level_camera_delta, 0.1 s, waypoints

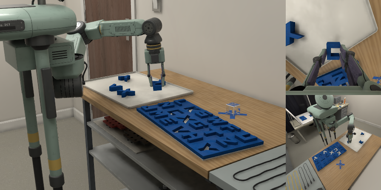R 53 438 1579, 7 100 4, 100 -7 -1, 38. Base. Camera 517, -1 30 95, 100 2 0

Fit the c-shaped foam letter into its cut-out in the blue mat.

R523500417503547501499 B500500500
